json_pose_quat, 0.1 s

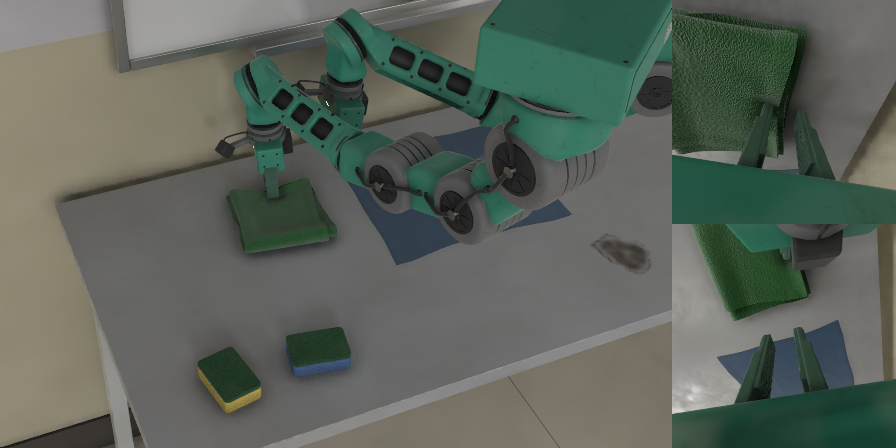R 447 -67 110, 7 8 -99, 70 -71 -1, 26. L 553 -30 13, -5 -5 -100, 60 -80 1, 28. Base. Camera -250 1357 1356, 32 -67 -66, -89 -46 3
{"right": {"position": [0.447, -0.067, 0.110], "rotation": [0.022, -0.924, -0.378, -0.048], "gripper": 0.026}, "left": {"position": [0.553, -0.030, 0.013], "rotation": [0.014, 0.948, 0.316, -0.032], "gripper": 0.028}, "base": [0.000, 0.000, 0.000]}

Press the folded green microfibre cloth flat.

{"right": {"position": [0.447, -0.068, 0.110]}, "left": {"position": [0.553, -0.030, 0.011]}}
